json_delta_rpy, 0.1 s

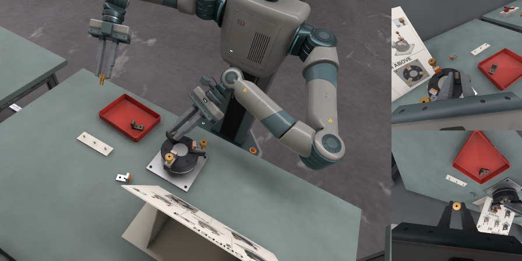R 609 -328 226, 68 29 -67, -41 91 -2, 24. L 606 -30 128, 69 -35 -64, -45 -89 0, 22. Base. Camera 1063 237 805, -58 -25 -77, -52 84 12

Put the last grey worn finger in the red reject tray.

{"right": {"grip": 0.00}, "left": {"position": {"x": -0.1, "y": -0.3, "z": 0.0}, "rotation": {"roll": -0.2, "pitch": 0.2, "yaw": 0.0}, "grip": 0.00}}
